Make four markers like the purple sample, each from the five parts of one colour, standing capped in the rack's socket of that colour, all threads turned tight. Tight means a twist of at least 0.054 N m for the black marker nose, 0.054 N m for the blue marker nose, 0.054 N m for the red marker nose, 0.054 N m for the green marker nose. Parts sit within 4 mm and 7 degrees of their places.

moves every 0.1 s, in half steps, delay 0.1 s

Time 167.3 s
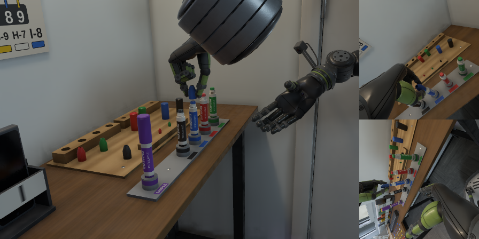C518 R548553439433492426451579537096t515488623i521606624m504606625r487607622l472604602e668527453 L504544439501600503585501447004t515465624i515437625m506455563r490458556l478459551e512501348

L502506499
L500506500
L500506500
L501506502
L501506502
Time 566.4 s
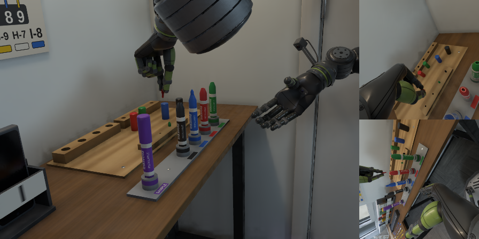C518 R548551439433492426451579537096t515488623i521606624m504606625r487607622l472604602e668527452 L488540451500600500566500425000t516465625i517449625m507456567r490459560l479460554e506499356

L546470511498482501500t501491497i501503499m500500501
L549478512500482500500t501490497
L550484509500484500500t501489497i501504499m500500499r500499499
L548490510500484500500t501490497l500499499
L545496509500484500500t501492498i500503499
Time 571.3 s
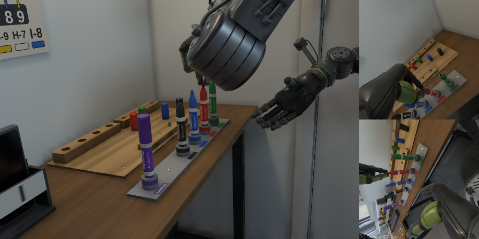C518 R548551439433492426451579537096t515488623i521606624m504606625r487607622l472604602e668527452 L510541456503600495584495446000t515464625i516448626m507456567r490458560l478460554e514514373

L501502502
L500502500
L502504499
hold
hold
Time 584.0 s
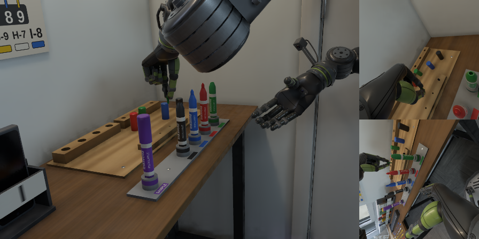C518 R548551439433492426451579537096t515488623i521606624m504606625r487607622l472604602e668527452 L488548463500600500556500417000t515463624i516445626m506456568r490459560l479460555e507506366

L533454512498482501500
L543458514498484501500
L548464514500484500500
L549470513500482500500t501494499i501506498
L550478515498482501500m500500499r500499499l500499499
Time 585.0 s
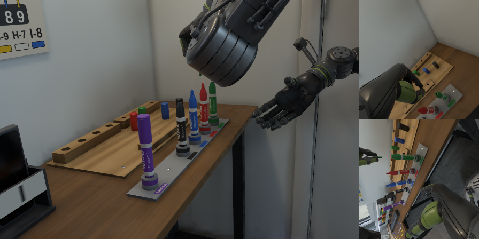C518 R548551439433492426451579537096t515488623i521606624m504606625r487607622l472604602e668527452 L512534470499600500581501441000t515463624i516445626m506456567r490458560l478459554e515516387

L533514510500490500500
L525518507500492500500e515508513
L514510503
L505502502500498500500
hold
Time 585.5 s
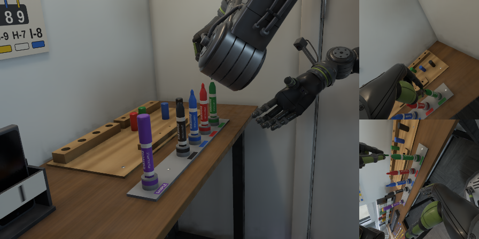C518 R548551439433492426451579537096t515488623i521606624m504606625r487607622l472604602e668527452 L518537472499600500584501446000t515463624i516445626m506456568r490458560l479459555e519519390

L500498500
hold
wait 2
L500500500498500496500
L498502501496500495500
L498502501495500493500
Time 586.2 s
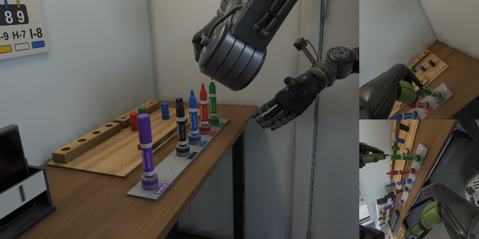C518 R548551439433492426451579537096t515488623i521606624m504606625r487607622l472604602e668527452 L518537472501600499584499446000t515463624i516445626m506456568r490458560l479459555e519519391

L499502498495500493500
L499502498493500494500
L499502498494500496500
hold
L500498500499500498500
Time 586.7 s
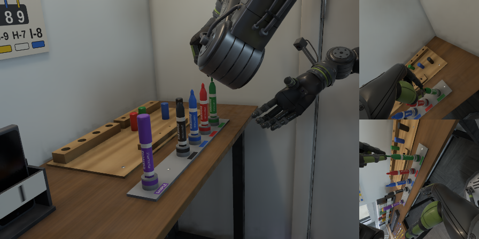C518 R548551439433492426451579537096t515488623i521606624m504606625r487607622l472604602e668527452 L517538471506600494584492446000t515463624i516445626m506456568r490458560l479459555e519518392

hold
hold
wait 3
L502500499
L502502499
L502502499
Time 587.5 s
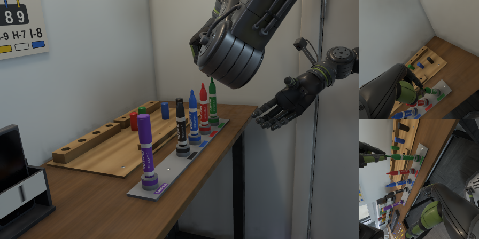C518 R548551439433492426451579537096t515488623i521606624m504606625r487607622l472604602e668527452 L517539471507600494584491446000t515463624i516445626m506456568r490458560l479459555e519518392

L502502499
L502502499
L500502500
L500502500
L502504499
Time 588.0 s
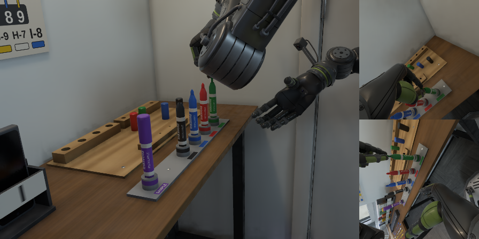C518 R548551439433492426451579537096t515488623i521606624m504606625r487607622l472604602e668527452 L517539472507600494584491446000t515463624i516445626m506456568r490458560l479459555e519519392

hold
L502502499
L502502499
L502502499
L500502500
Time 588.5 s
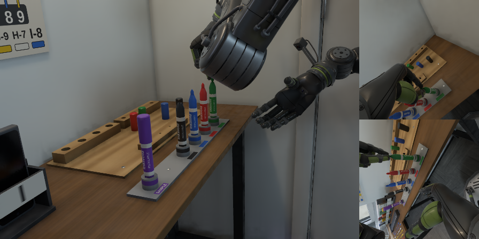C518 R548551439433492426451579537096t515488623i521606624m504606625r487607622l472604602e668527452 L517541471507600494584491446000t515463624i516445626m506456568r490458560l479459555e519519392

L500504500
hold
L503502501
L503502501
L503504501
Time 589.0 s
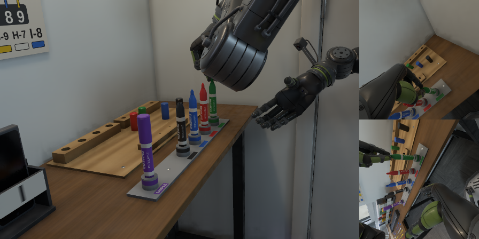C518 R548551439433492426451579537096t515488623i521606624m504606625r487607622l472604602e668527452 L517542471507600494584491446000t515463624i516445626m506456568r490458560l479459555e519519391

L502504499
L502504499
L500498500t501493498
Li501506498m500500499r500500499l500500499
hold
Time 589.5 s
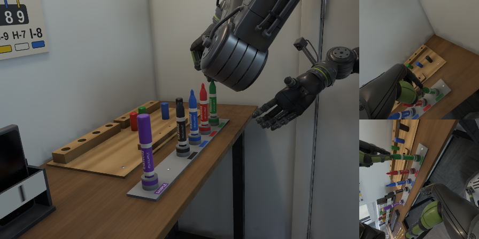C518 R548551439433492426451579537096t515488623i521606624m504606625r487607622l472604602e668527452 L517542472507600494584491446000t515463624i516445626m506456568r490458560l479459554e520519391

Lt501493498m500500498r500500498
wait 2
L502496499t501495499i501504499
Lm500500501r500500501
L502496499l500500501
L502494499
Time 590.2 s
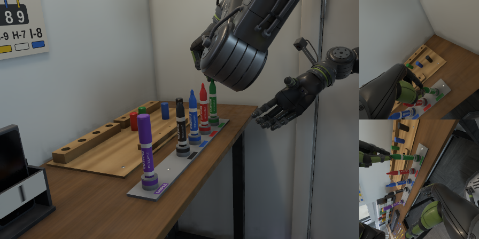C518 R548551439433492426451579537096t515488623i521606624m504606625r487607622l472604602e668527452 L517542471507600494584491446000t516462624i517445626m506456567r490458559l479459554e520519391

hold
L500494500
hold
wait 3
L501500502
L500502500
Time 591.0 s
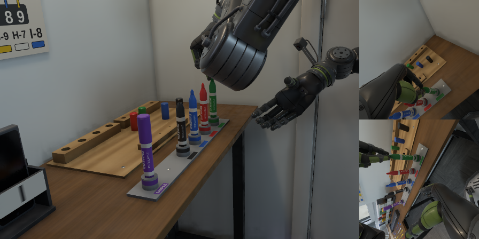C518 R548551439433492426451579537096t515488623i521606624m504606625r487607622l472604602e668527452 L517541471507600494584491446000t516462624i517445626m506456567r490458560l479459554e519519391

hold
L502502499
L502502499
hold
hold
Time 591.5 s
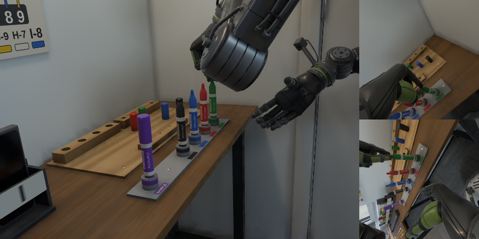C518 R548551439433492426451579537096t515488623i521606624m504606625r487607622l472604602e668527452 L517542471507600494584491446000t516462624i517445626m506456567r490458560l479459554e520519391

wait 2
Lt500498499i500503499
Lt500501500i500501500
Lt500502500i500498500
Lt500504500i500495500
Lt500509500i499489499m500500502r500501502l500501501
Lt500507500i499491499r500502503l500501503
Lt500504500i499495499m500500502r500501504l501502503
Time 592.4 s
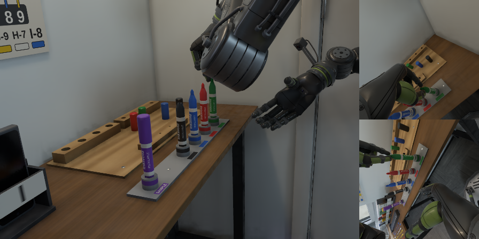C518 R548551439433492426451579537096t515488623i521606624m504606625r487607622l472604602e668527452 L517542471507600494584491446004t515467624i516440626m506456568r490458560l479460555e520519391

Lm500500502r500501503
Lm500500502l500500502
Li500501500m500500502r500500502
Lm500500502
Lm500500502l500500501
Lm500500502
L502494499m500500502
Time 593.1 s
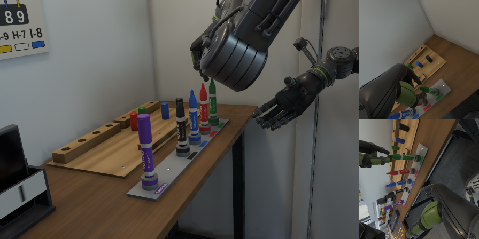C518 R548551439433492426451579537096t515488623i521606624m504606625r487607622l472604602e668527452 L517542471507600494584491446010t515471624i516436625m506457573r490460566l479461559e520519391

L502486499
L500478500
L500474500
L494476501500502500500
L486482504501506502500
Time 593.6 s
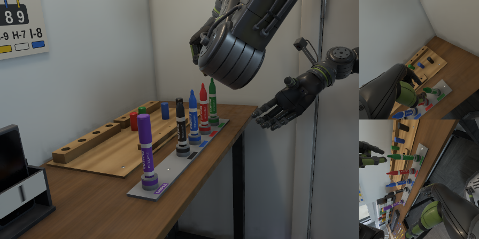C518 R548551439433492426451579537096t515488623i521606624m504606625r487607622l472604602e668527452 L517537471507600494584491446010t515471624i516436625m506457574r490460566l479461560e518518393

L474488505501510502500
L461494506503514501500
L455500507503516501500
L449504507503516501500
L448510505503518501500
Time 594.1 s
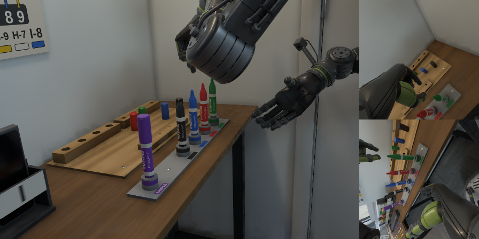C518 R548551439433492426451579537096t515488623i521606624m504606625r487607622l472604602e668527452 L507536473505600495577493437010t515471624i516436625m506457574r490460566l479461560e514515390

L450518504503518503500
L456532504503520503500
L469546505503520503500
L480554504505520502500
L488558503504520500500
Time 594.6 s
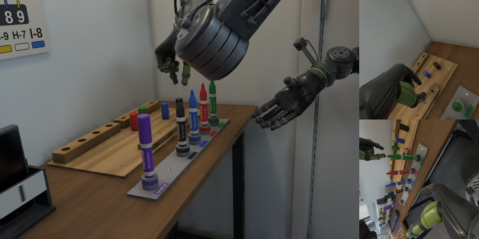C518 R548551439433492426451579537096t515488623i521606624m504606625r487607622l472604602e668527452 L495545475502600497564496423010t515471624i516436625m506457574r490460566l479461560e510512383

L492556501503518503500
L496556500503518503500
L499552498503516503500
L500546500503514501500
L502540499503514501500
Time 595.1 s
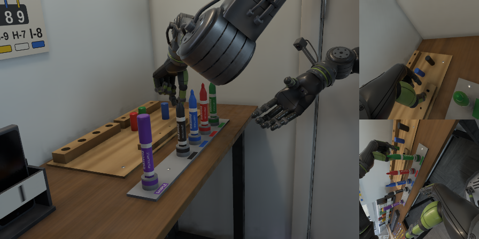C518 R548551439433492426451579537096t515488623i521606624m504606625r487607622l472604602e668527452 L493560475500600499550499414010t515471624i516436625m506457574r490460566l479461560e512513378

L502534499503512501500e497496493
L502524499501508502500
hold
L502500499
hold
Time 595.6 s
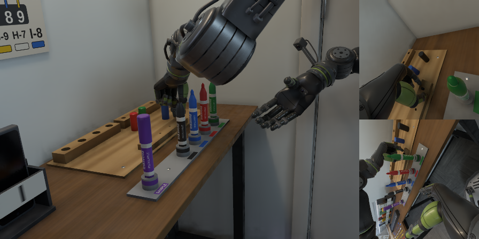C518 R548551439433492426451579537096t515488623i521606624m504606625r487607622l472604602e668527452 L493567475500600500543500410010t515471624i516436625m506457574r490460566l479461560e512513377

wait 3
L501498502
L502500504
L503502503
hold
L503500501
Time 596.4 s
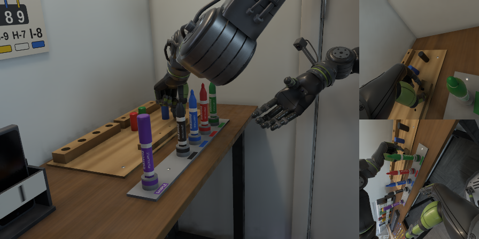C518 R548551439433492426451579537096t515488623i521606624m504606625r487607622l472604602e668527452 L493568475500600500544500410010t515471624i516436625m506457574r490460566l479461560e512513378

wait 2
L503500501t500497500i500502500
Lt500492498i500506498m500500498r500500498l500500498
Lt501491498i501507498m500500497r500500497l501500497
Lt500501500i500498501m500500501r500500501l500500501
Li499495502l500500502
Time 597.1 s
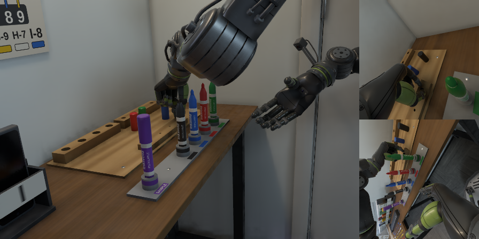C518 R548551439433492426451579537096t515488623i521606624m504606625r487607622l472604602e668527452 L493568475500600500544500410000t516464623i516441623m506457572r490460564l479461557e512513378

Lt499501502i499499502
Li500502501
Lt500495500i500504500
Lt500493500i501506500
Lt500493500i501506500
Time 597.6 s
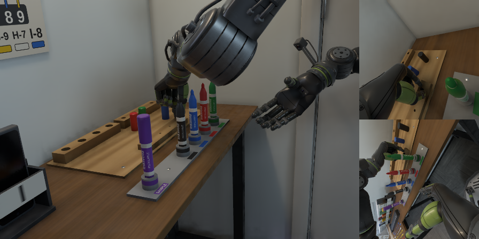C518 R548551439433492426451579537096t515488623i521606624m504606625r487607622l472604602e668527452 L493568475500600500544500410001t515465625i516442626m506457574r490460566l479461560e512513378

Li501505500
Lt500497499i500503499
Lt501493497i501507497m500500499r500500499l500500499
Lt501489496i501510496m500500497r500500497l501500497
hold
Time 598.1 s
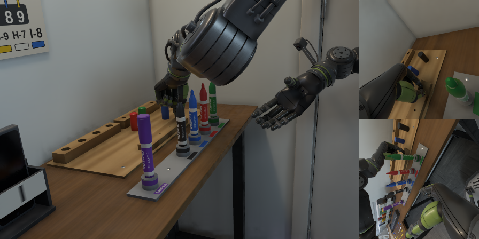C518 R548551439433492426451579537096t515488623i521606624m504606625r487607622l472604602e668527452 L493568475500600500544500410000t515463625i516445625m506457573r490460565l479461559e512513378

Lm500500497r500500497l501499497
Lm500500497r500500497l501500497
Lm500500497r500500497
Lm500500497r500500497l500500498
hold
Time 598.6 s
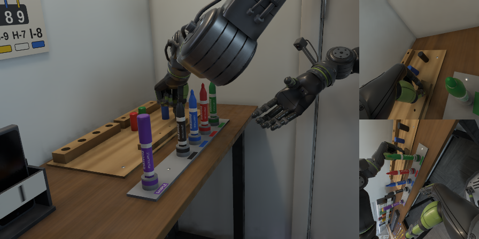C518 R548551439433492426451579537096t515488623i521606624m504606625r487607622l472604602e668527452 L493568475500600500544500410000t515462625i516445625m507456568r490460560l480461554e512513378

L500498500m500500497r500499497l500500498
L500496500
L501492502t501491497i501507498m500500497l500499498
L503488501t501494498i501505499m500499498r499499499l500499500
R502496499 L502484499i501504499m500499500r499499501
L502482499t500495499i501506498m500500502l500500502
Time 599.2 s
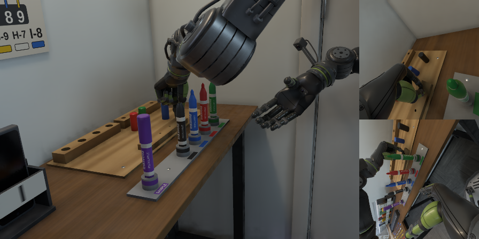C518 R548551439433492426451579537096t515488623i521606624m504606625r487607622l472604602e668527452 L493566475500600500544500410000t515462624i516444626m507456564r490459557l479460552e512513377

L503478501r500500502
L502474499
L501478497
Li501505498m500500501r500500501l500500501
hold
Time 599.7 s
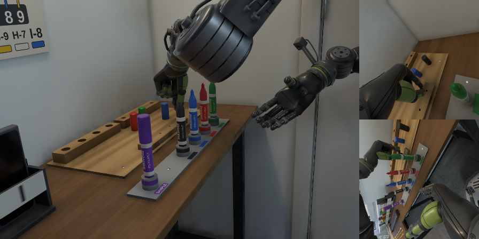C518 R548551439433492426451579537096t515488623i521606624m504606625r487607622l472604602e668527452 L493561475500600500544500410000t515462625i516444626m507456567r490459560l479460554e510512377

L503498501
hold
hold
L503486501500498500500
L501474502500496500500
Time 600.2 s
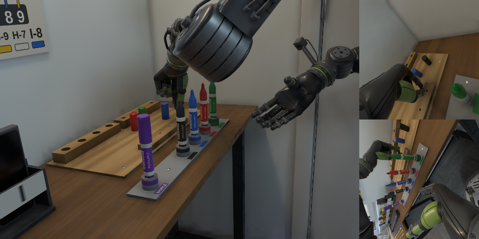C518 R548551439433492426451579537096t515488623i521606624m504606625r487607622l472604602e668527452 L493561475500600500544500410000t515462625i516444625m507456567r490459560l478460555e510512377

L500466500500494500500
L502464499500492500500
L503460501500490500500
L503456501500490500500
L504454494500490500500
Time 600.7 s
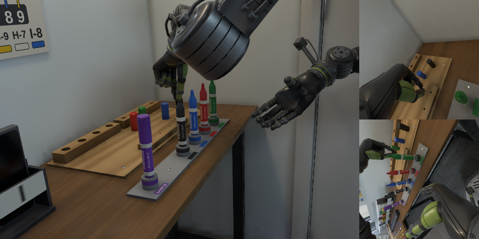C518 R548551439433492426451579537096t515488623i521606624m504606625r487607622l472604602e668527452 L493552475500600500550500414000t515462625i516444625m507456567r490459560l478460555e509511378

L504456483500490500500
L502462471500488500500
L504470459500488500500
L505478452500488500500
L504482448500488500500
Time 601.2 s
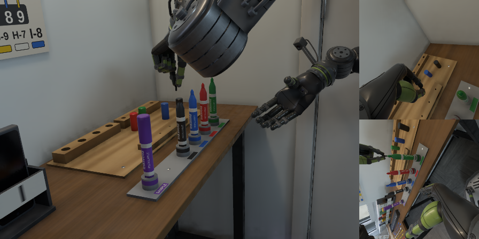C518 R548551439433492426451579537096t515488623i521606624m504606625r487607622l472604602e668527452 L494542469500600501558501419000t515462625i516444625m507456567r490459560l478460555e508509374

L505484446498488501500
L507484445498488501500
L505484446499488498500
L503484446499488498500
L502484449500486500500
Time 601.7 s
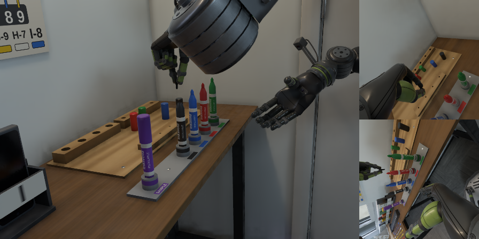C518 R548551439433492426451579537096t515488623i521606624m504606625r487607622l472604602e668527452 L495538454500600501567501426000t515462625i516444625m507456567r490459560l478460555e509505360

L505484450498486501500e498470455
L505484452498488501500e498468455
L505488452500488500500
L503492453500488500500
L504494455499490498500
